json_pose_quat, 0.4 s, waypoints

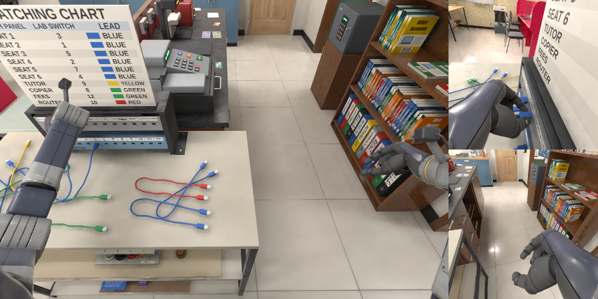R 458 -371 1059, 28 45 -85, 85 -53 0, 15, tips 15 25 124, 15 68 125, 6 43 74, -10 40 66, -22 39 59. L 690 529 999, 68 8 -73, 13 -99 1, 0, tips 13 -38 124, 16 -60 126, 7 -45 63, -10 -43 56, -22 -42 51. Base. Head 0 47. Camera 111 0 1494, 68 0 -73, 0 -100 0
{"right": {"position": [0.458, -0.371, 1.059], "rotation": [0.134, -0.841, -0.464, -0.243], "gripper": 0.015, "thumb": [0.015, 0.025, 0.124], "index": [0.015, 0.068, 0.125], "middle": [0.006, 0.043, 0.074], "ring": [-0.010, 0.040, 0.066], "little": [-0.022, 0.039, 0.059]}, "left": {"position": [0.690, 0.529, 0.999], "rotation": [0.018, -0.928, -0.064, -0.367], "gripper": 0.000, "thumb": [0.013, -0.038, 0.124], "index": [0.016, -0.060, 0.126], "middle": [0.007, -0.045, 0.063], "ring": [-0.010, -0.043, 0.056], "little": [-0.022, -0.042, 0.051]}, "base": [0.000, 0.000, 0.000], "head": [-0.001, 0.820]}

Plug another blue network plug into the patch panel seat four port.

{"right": {"position": [0.459, -0.371, 1.058], "thumb": [0.016, 0.025, 0.124], "index": [0.015, 0.067, 0.125], "little": [-0.021, 0.039, 0.059]}, "left": {"position": [0.685, 0.530, 0.998], "rotation": [0.012, -0.929, -0.049, -0.366], "thumb": [0.022, -0.072, 0.106], "index": [0.023, -0.023, 0.105], "ring": [-0.010, -0.044, 0.055], "little": [-0.021, -0.041, 0.051]}, "base": [0.000, 0.000, -0.002], "head": [-0.004, 0.819]}
